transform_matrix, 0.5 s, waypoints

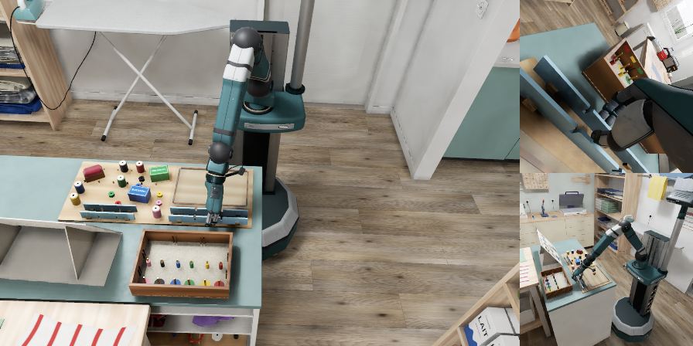R 603 -175 38, -1 -20 -98, 100 -5 0, 19, tips 15 30 124, 21 64 125, 4 63 125. Base. Camera 1406 -104 1133, -68 7 -73, 4 100 6
matrix: 0.053 0.999 -0.013 0.603 0.978 -0.055 -0.202 -0.175 -0.202 -0.002 -0.979 0.038; gripper: 0.019; thumb: 0.015 0.030 0.124; index: 0.021 0.064 0.125; middle: 0.004 0.063 0.125
base: 0.000 0.000 0.000

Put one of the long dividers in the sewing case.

matrix: 0.053 0.999 -0.007 0.603 0.980 -0.053 -0.194 -0.174 -0.194 0.003 -0.981 0.038; gripper: 0.006; thumb: 0.015 0.035 0.124; index: 0.021 0.057 0.125; middle: 0.004 0.054 0.125
